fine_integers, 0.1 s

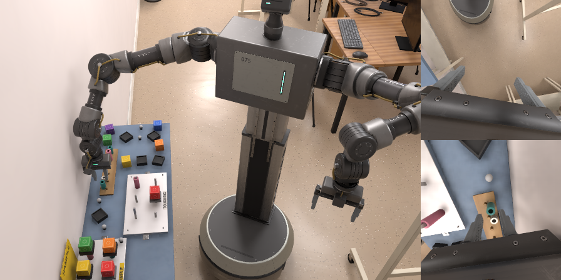R 437 -570 79, -1 0 -100, 47 -88 -1, 36. L 465 351 371, 0 0 -100, 0 100 0, 110. Base. Camera 1271 253 1359, -67 -26 -70, -38 93 2
43704,-56983,7879,-30423,-7654,68,3600,46482,35119,37135,1,-31415,4,11000,0,0,0

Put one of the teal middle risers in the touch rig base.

43670,-56942,7448,-30445,-7654,52,3600,46463,35135,37128,0,-31415,1,11000,-5,-1,2
